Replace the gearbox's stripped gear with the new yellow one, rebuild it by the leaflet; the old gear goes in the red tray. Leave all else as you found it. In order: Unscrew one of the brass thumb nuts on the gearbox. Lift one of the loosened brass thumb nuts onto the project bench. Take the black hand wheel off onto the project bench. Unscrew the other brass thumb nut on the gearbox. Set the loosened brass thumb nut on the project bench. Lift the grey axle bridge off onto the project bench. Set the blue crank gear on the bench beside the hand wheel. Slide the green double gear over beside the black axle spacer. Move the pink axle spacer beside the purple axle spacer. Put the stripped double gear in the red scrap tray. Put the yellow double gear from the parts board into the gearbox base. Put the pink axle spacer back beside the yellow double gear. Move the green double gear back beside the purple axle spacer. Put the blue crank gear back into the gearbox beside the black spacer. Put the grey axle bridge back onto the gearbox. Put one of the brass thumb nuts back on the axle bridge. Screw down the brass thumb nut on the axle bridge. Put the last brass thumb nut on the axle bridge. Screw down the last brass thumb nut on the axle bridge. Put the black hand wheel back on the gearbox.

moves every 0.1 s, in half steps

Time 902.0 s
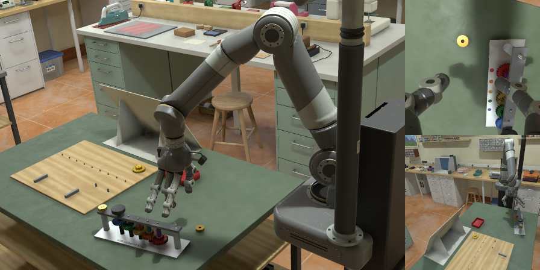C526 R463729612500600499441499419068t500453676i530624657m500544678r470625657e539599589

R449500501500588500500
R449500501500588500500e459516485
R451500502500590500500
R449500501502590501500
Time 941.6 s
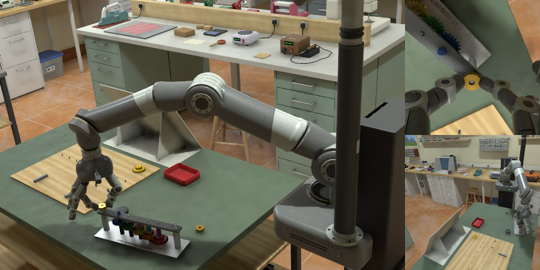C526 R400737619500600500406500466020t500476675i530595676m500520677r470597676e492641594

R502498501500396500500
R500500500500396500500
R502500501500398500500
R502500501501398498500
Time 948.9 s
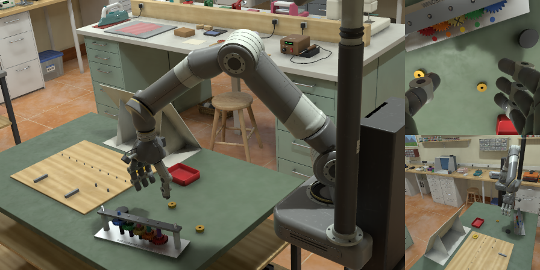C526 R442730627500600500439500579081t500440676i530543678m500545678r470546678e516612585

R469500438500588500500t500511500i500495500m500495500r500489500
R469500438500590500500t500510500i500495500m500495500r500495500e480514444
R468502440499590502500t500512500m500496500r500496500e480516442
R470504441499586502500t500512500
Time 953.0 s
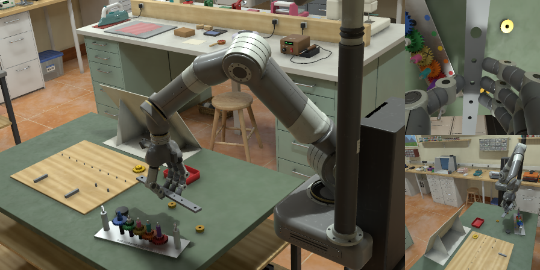C526 R456731623500600500575500566021t500477675i530521677m500521678r470521678e519610568

R564530548501528498500
R543542534501518498500e485510505
R524550517501510498500e476518502
R514550509502506501500e475520504
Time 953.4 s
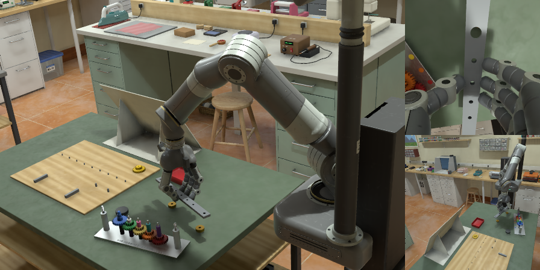C526 R464741630500600500583500555021t500477675i530521677m500521678r470521678e517611570

R511550506500504500500
R507550505500502500500
R503548503
R500542500
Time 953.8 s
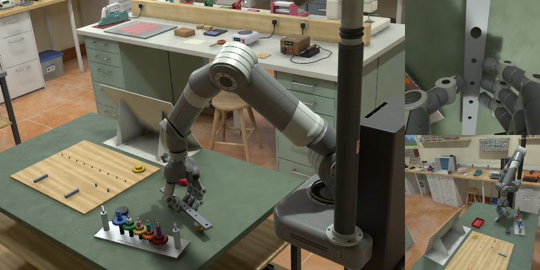C526 R465752630500600500584500554021t500477675i530521677m500521678r470521678e511616572

R502528501
R502512501
hold
hold
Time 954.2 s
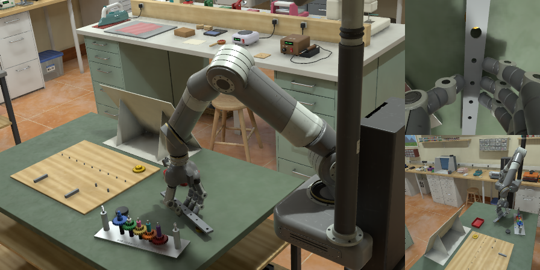C526 R466754631500600500584500554021t500477675i530521677m500521678r470521678e509618573

hold
R498506499501500498500
R498512499
R498514499501500496500
R500512500501498496500
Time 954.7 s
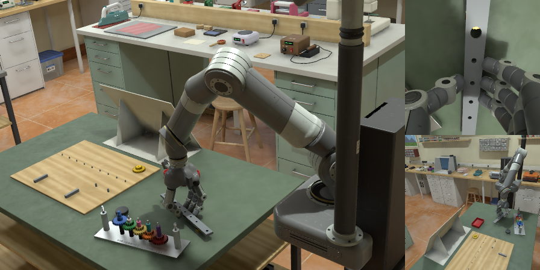C526 R465757631502600500584498554021t500477675i530521677m500521678r470521678e507620573

hold
hold
hold
R498500499
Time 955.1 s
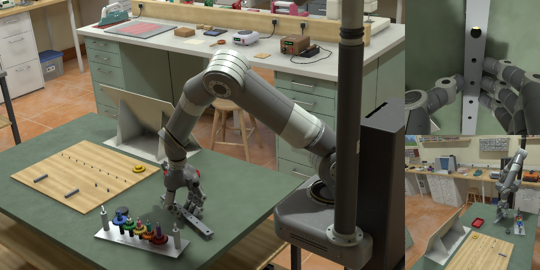C526 R465758630503600501583497555021t500477675i530521677m500521678r470521678e506620572

Rt500515495i500494498m500492498r500494498
R500500500t500504501i500506503m500502502r500506503
Rt500478508i500544506m500521505r500543506
Rt500450507i500576496m500547505r500577496
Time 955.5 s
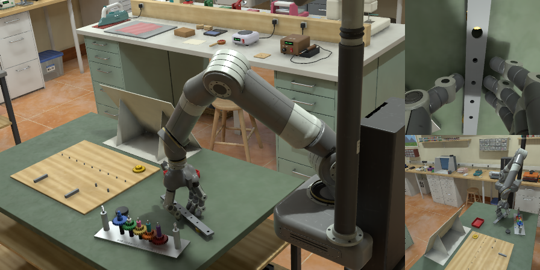C526 R465757630503600501583497555042t500468680i530547684m500533682r470546685e506620572

Rt500434499i500582482m500560499r500582482
Ri500553480m500546495
Rm500526494r500525486
Rt500490496i500515488r500515489
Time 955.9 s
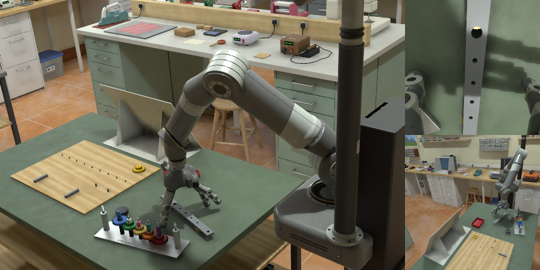C526 R465758630503600501583497555152t500412678i530614665m500588679r470615665e506620572

Rt500494497i500511491r500511491
R500496500t500500498m500497499r500508493
R500482500t500509499i500504497m500488500
R500464500t500510499
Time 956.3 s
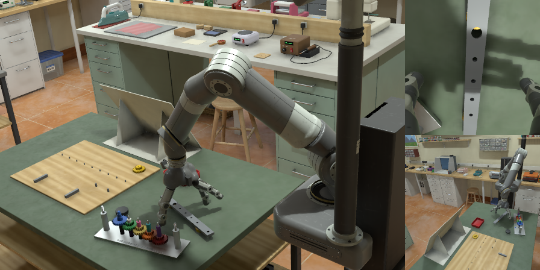C526 R465755630503600501583497555142t500416677i530625657m500581679r470624657e507619572

R498444499t500510499m500489499
R494428498500498500500t500508499m500490499
R487424495500496500500t500507500m500489500
R477426492500494500500t500506500m500488500
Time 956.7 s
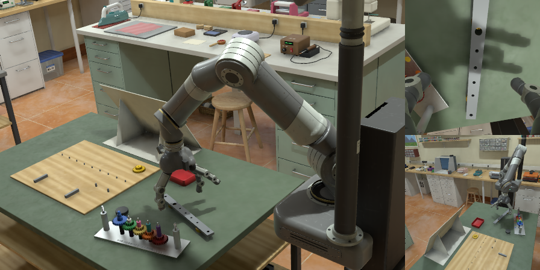C526 R463739630502600501582498557119t500426676i530625657m500568678r470624657e514613570

R457436485498488499500t500507500m500488500
R437448480498482499500t500507500m500488500
R421472472500476500500t500508500m500488500
R410492468500474500500t500508500m500488500
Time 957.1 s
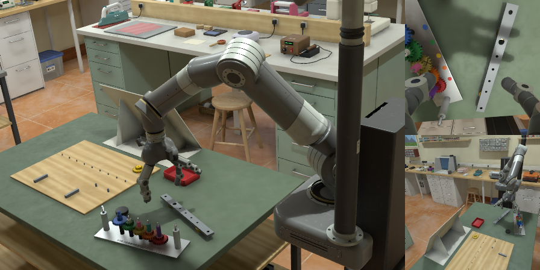C526 R448730624502600501573498568096t500433676i530625657m500553678r470624657e515613568

R406500467499474502500t500509500m500488500
R407502469499472502500t500510500m500488500
R410500468499472502500t500510500m500488500
R410502468497474503500t500510500m500488500
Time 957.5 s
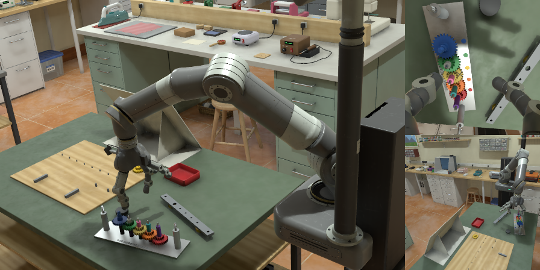C526 R428730617501600501557498582071t500444676i530625657m500539678r470624657e505621568

R418508473497478503500t500509500m500495500
R431514478499482504500t500511500m500495500
R457522485499488502500t500512500m500497500
R479526493499494502500t500512500
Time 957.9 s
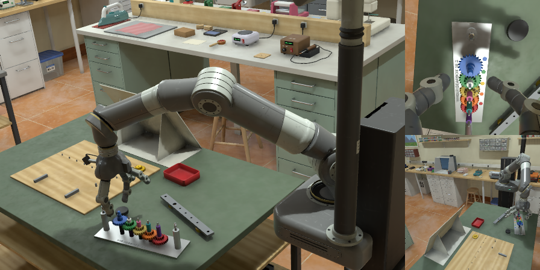C526 R415734613501600500547499588053t500456676i530625657m500532678r470624657e497630570

R494518498t500512500
Rt500507498i500497502m500487497r500498502
Rt500503500i500499500m500499500r500501500
Rt500507498i500499501m500493498r500499501
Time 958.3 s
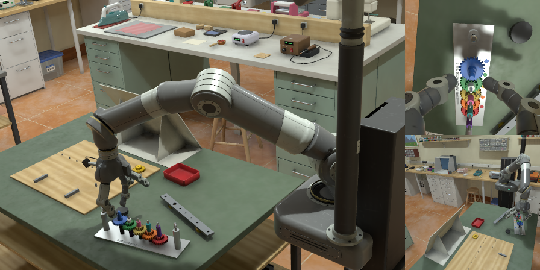C526 R415735613500600500547500589039t500464676i530623658m500527677r470625657e497631571

R499502502t500503500i500502499m500499501r500501500
R499514502t500504500m500497501
R500528500t500503501m500498502
R500534500t500504501m500496501
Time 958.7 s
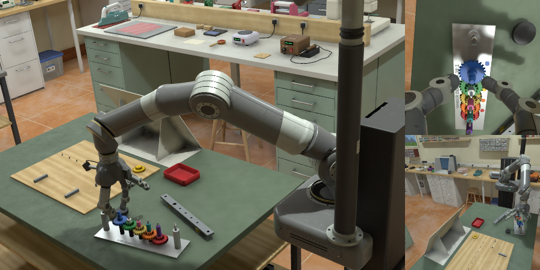C526 R414739613500600500547500588031t500469676i530625657m500524678r470625657e496632571

R502532501t500504500m500495500
R502518501t500505500m500494500
R500506500500498500500t500505500m500494500
R500500500t500505500m500494500
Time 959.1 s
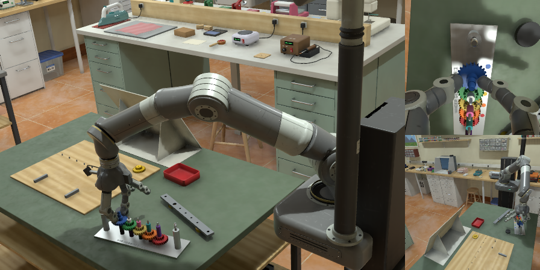C526 R414743613500600500546500589019t500474676i530625657m500517679r470625657e495634571

Rt500505500m500494500
Rt500505500m500499499
Rt500505500m500500499
Rt500505500
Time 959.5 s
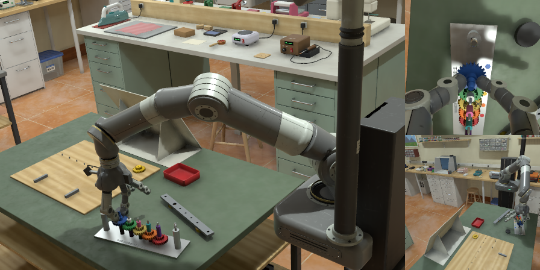C526 R414743613500600500546500589013t500479676i530625657m500516678r470625657e495634571

Rt500502500
Rt500504499i500499501m500491497r500498502
Rt500503498i500497503m500490496r500495505
Rt500504498i500496504m500490497r500493506
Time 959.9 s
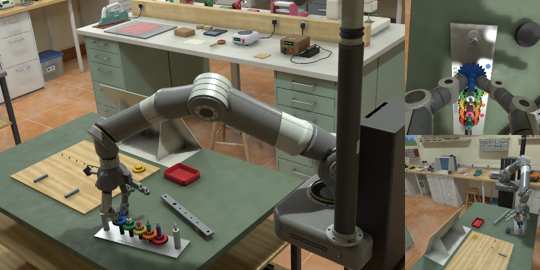C526 R414743613500600500546500589011t500481676i530623659m500514678r470622659e495634571

Ri500496503m500492497r500496503
R500498500i500497503r500499501
R500486500m500493498
R500474500r500503497
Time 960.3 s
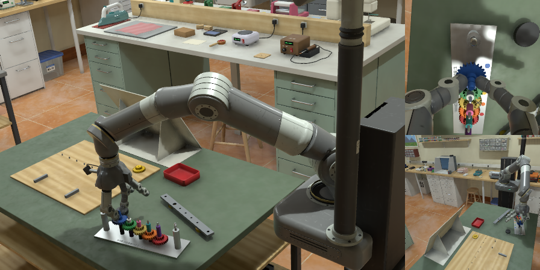C526 R414741613500600500546500589010t500481676i530618663m500514678r470618663e495634571

R501464498
R502458501t500505498i500499500m500492497
R503458510t500506498i500497502m500491497r500494504
R508462524500498500500i500493505r500492506
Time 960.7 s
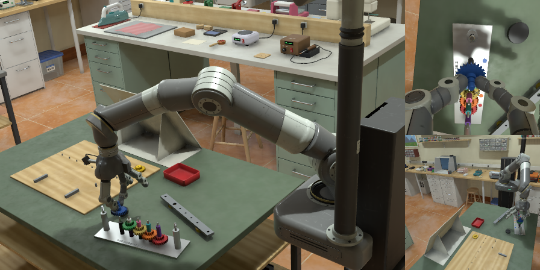C526 R415732614500600500546500589009t500481675i530616664m500513678r470615664e497630571

R514470545500494500500i500492506r500492505
R522482563500492500500i500492505r500492505
R527492580500490500500i500492505r500492505
R529496591500490500500t500507497i500492505m500489495r500492505e500500542
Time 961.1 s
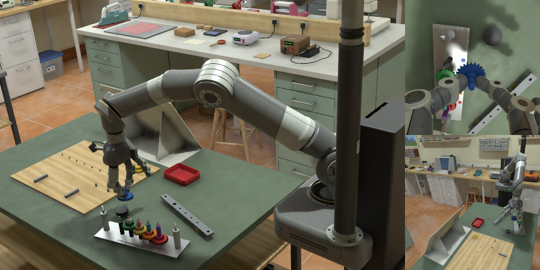C526 R420729629500600500540500592008t500481675i530606670m500513678r470605671e499628578

R530500595500488500500t500509497i500492505m500487494r500492505e499504544
R531506594500488500500t500510496i500493504m500485493r500492504
R528522582500490500500t500512496i500496502m500483493
R522538565500492500500t500512495m500482492
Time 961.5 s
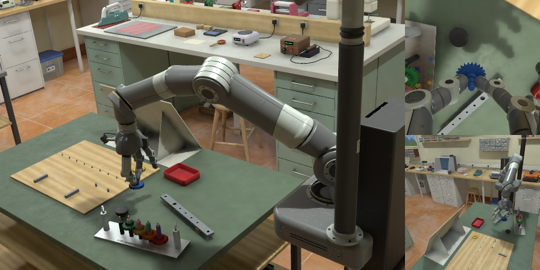C526 R426732648500600500532500595007t500482675i530599675m500512677r470596676e499629588

R513546541t500513495i500498500m500481491
R507546522502498501500i500498500m500480491r500499500
R506546513i500497501
R505546510t500511496m500482492r500499500
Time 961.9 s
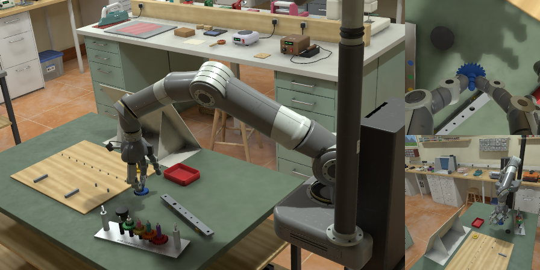C526 R428742653500600500530500595007t500482675i530596675m500512677r470595676e497634593

R502548507i500498501
R501548503
R500540500
R502532501
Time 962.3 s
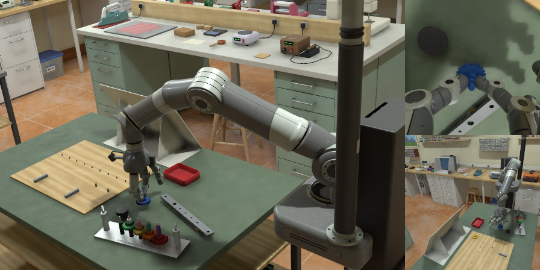C526 R428752654500600500530500595007t500482675i530595676m500512677r470594676e494638595

R501518503
R500506500
hold
hold
R500504500501498498500
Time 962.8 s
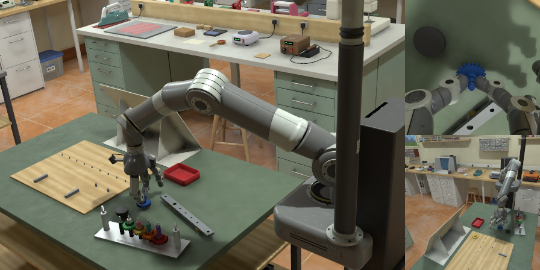C526 R428754654500600500530500595007t500482675i530595676m500512677r470594676e493639595

R498510499503498497500
R498512499505500498500
R498510499505500498500
R500506500503500497500
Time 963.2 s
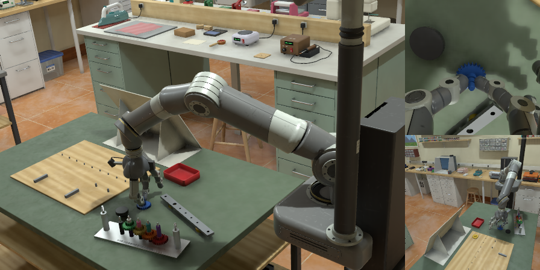C526 R428756654502600503529496596007t500482675i530595676m500512677r470595676e492641593

hold
hold
hold
Rt500506498m500491497
Rt500499500m500499500
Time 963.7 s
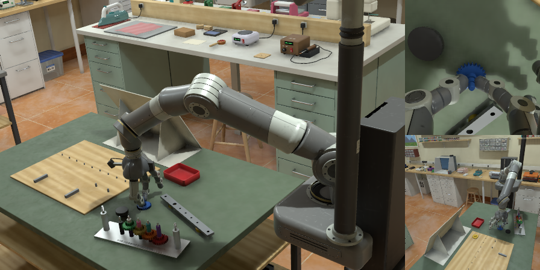C526 R428756654503600504529496596008t500482675i530595676m500513678r470595676e492642593

Rt500498500m500501500
Rt500497500m500502500
Rt500497500m500503500
Rt500492500i500509496m500510500r500509496
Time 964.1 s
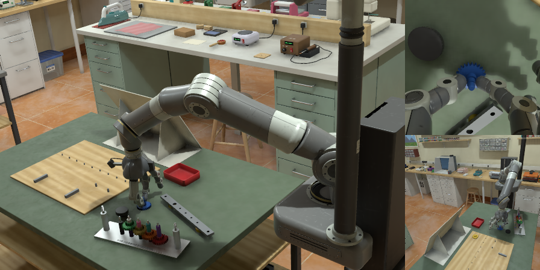C526 R428756654503600504529496596014t500478676i530595676m500516678r470595676e492642593

Rt500484500i500517491m500518500r500516491
Rt500478500i500517490m500524500r500517490
Rt500475500i500516489m500525500r500516490
Rt500484500i500514490r500511492
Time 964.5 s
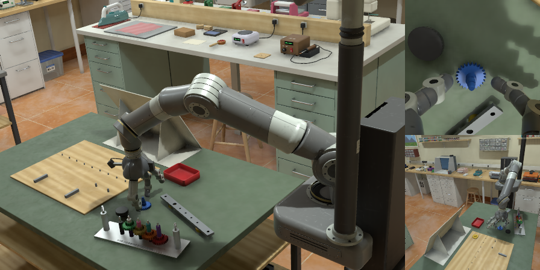C526 R428756654503600504529496596064t500455676i530616664m500542678r470615664e492642593

Rt500491500i500511492r500510493
Ri500506495r500507494
Rr500505496
Ri500502498m500501500
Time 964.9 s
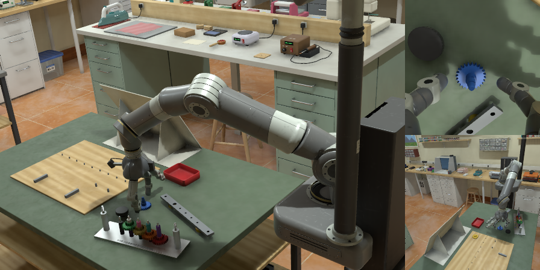C526 R428756654503600504529496596075t500450676i530622659m500548678r470622660e492642593

Rr500504496
Rr500504496
hold
Rr500504496
R502490501
R502470501
R501448498
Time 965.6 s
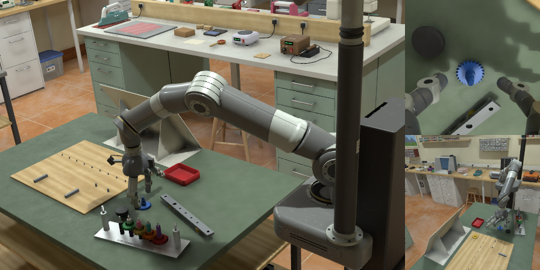C526 R428752654503600504529496596075t500450676i530622659m500548678r470622660e492640593

R498428493
R498420487498502499500
R496418475498504499500
R495432454497506501500
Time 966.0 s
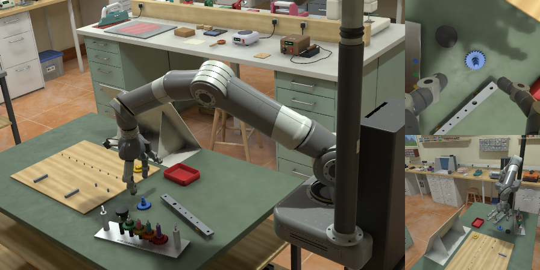C526 R427735650502600503531496595075t500450676i530623659m500548678r470622660e497632590

R493454425497508501500
R488474407498510499500
R487490400500510500500
R489500399500510500500
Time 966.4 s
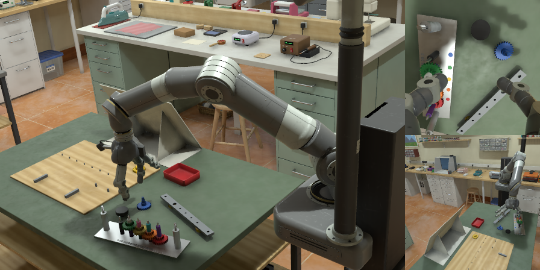C526 R425730629501600502538498592075t500450676i530623659m500548678r470622660e501626579

R489502399497512501500e508492441
R490510409497510501500
R491524425498508499500
R495534449497506501500
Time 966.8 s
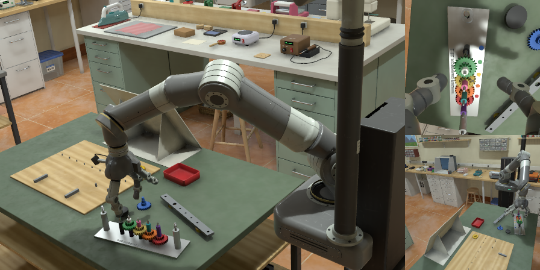C526 R423734610501600501545499589075t500450676i530623659m500548678r470622660e502625567

R498538476
R500528494
R500512500
hold
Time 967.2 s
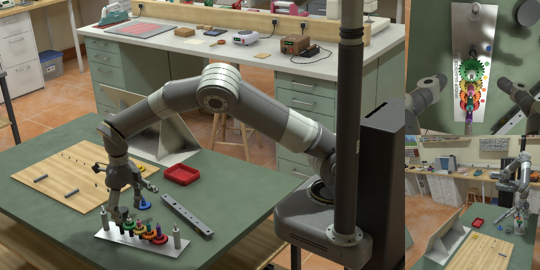C526 R423739609500600500546500589075t500450676i530623659m500548678r470622660e501626566

hold
R500514500t500505500i500502498m500495500r500503497
R500528500500498500500
R500536500500496500500t500505500m500495500
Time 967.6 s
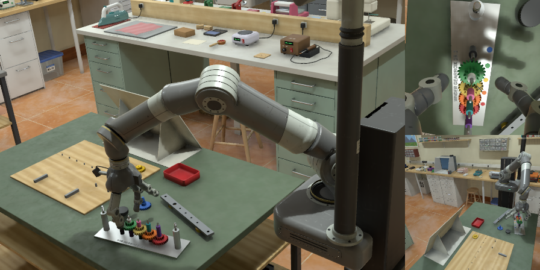C526 R422743609500600500545500589068t500453676i530622660m500544678r470621660e500628566

R500536500t500505500m500495500
R500534500499498502500t500505500m500495500
R502530501t500505500m500495500
R502516501500498500500t500505500m500495500
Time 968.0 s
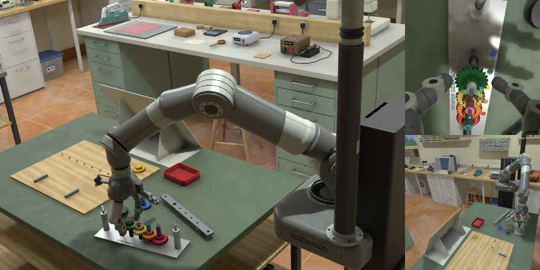C526 R423750609500600500543500590057t500458676i530622660m500539678r470621660e498631567

R500504500t500505500m500495500
Rt500505500m500495500
Rt500505500m500495500
Rt500502500m500495500
Rt500503499m500496499
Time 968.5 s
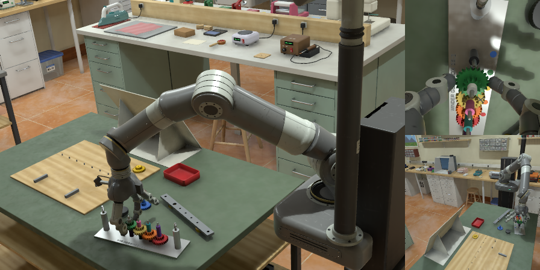C526 R423750608500600500543500590048t500462676i530622660m500534678r470621660e497631567

Rt500508498i500500499m500488497r500501499
Rt500514496i500496503m500480494r500497502
R500496500t500515496i500493506m500478493r500493505
R500480500t500516496i500494505m500478493r500493505
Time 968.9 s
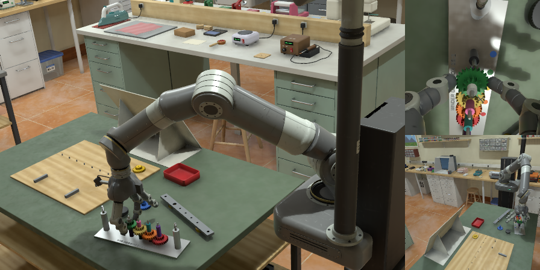C526 R423749608500600500543500590045t500464675i530614666m500532678r470611668e497631567

R500464500i500495503r500496503
R502452501i500496503
R497452503i500498501r500501499
R476464513
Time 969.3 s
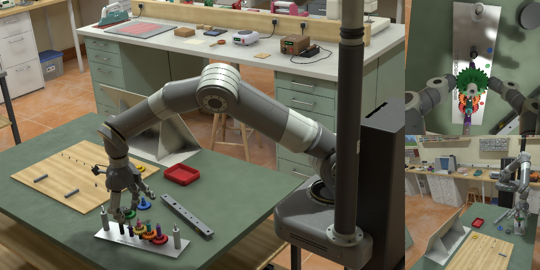C526 R422739609499600500543500590045t500464676i530608670m500532678r470606671e500627567

R460482522
R463506521i500496502r500503498
R474520512i500494503
R490516505
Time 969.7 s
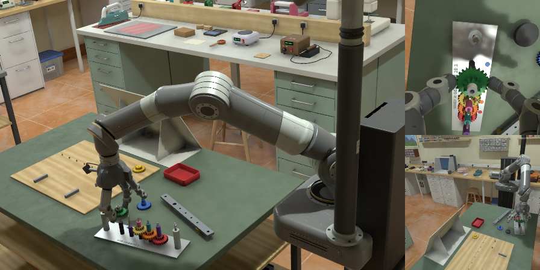C526 R415741613500600500543500590045t500464676i530604672m500532678r470605672e496633570

Ri500494503
Ri500494503r500503498
hold
R500500500i500496502
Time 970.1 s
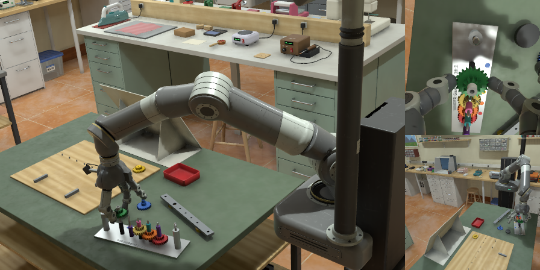C526 R415741613500600500543500590045t500464676i530598675m500532678r470605672e495633570

R500506500
R500510500
R500514500502500501500
R500514500
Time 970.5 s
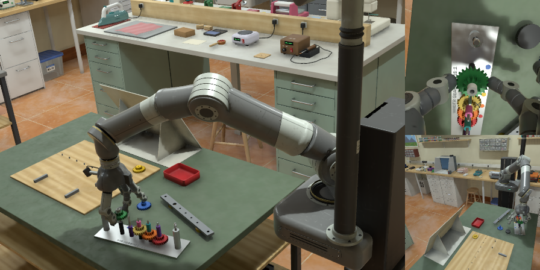C526 R414743613500600501543499590045t500464676i530596676m500532678r470605672e495634570

R500510500
hold
R500500500
hold
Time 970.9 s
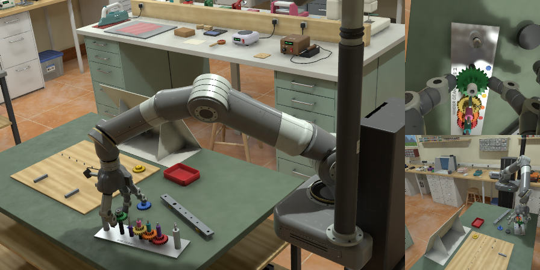C526 R414744612500600501543499590045t500464676i530596676m500532678r470605672e495635570

hold
R500506500
R500514500
R500518500
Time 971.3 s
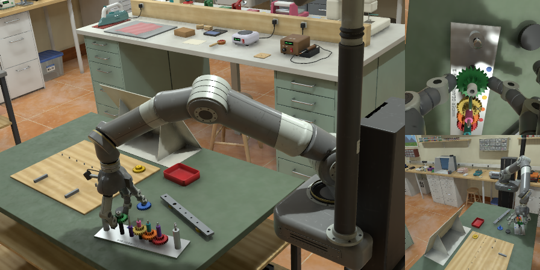C526 R414746612500600501543499590045t500464676i530596676m500532678r470605672e494635570

R500514500
R500506500
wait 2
R500500500t500508498m500488497r500502499
Rt500499500m500499500r500501500
Rt500498500m500501500
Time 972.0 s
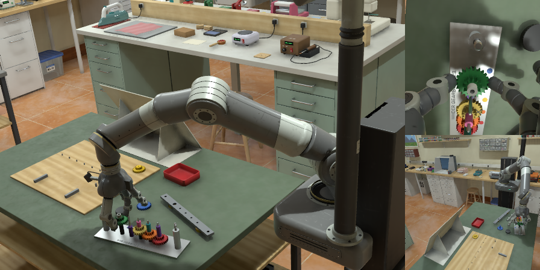C526 R414748612500600501543499590046t500464676i530596676m500533678r470606672e493636570

R500498500t500497500m500502500
R502484501t500497500m500503500
R505468498t500494500i500508496m500507500r500506496
R520458490500502500500i500517490r500512491
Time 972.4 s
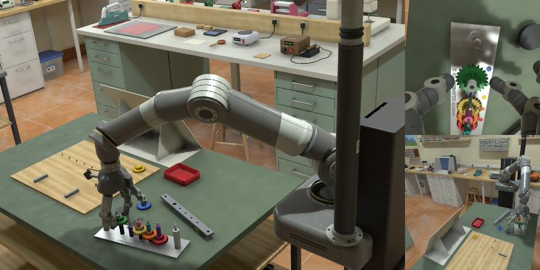C526 R415744612499600501543500590054t500460676i530597675m500537678r470606672e495634570

R541458481i500520487m500504500r500509493
R557468471500504500500i500516489r500513490
R564484470i500513491
R552496474499502497500i500508493r500509493
